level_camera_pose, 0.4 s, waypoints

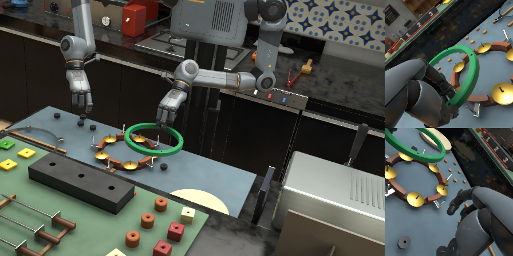R -305 692 1319, 0 100 1, 39 1 -92, 36, tips 17 11 113, 27 82 114, 6 44 75, -13 40 67. L -7 705 1283, -5 99 -15, 36 15 92, 8, tips 17 -34 123, 25 -59 125, 6 -57 125, -14 -43 56. Base. Camera 815, 7 48 88, 99 -14 0
R424673580500600501539501408036t500500500i500500500m500500500r500500500 L498676571495599485536515592008t500500500i500500500m500500500r500500500 B500500500

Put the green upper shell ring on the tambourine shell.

Rt500500499i500501500r500501499 L478678575494599485536516592000t503472488i499516493m500515492
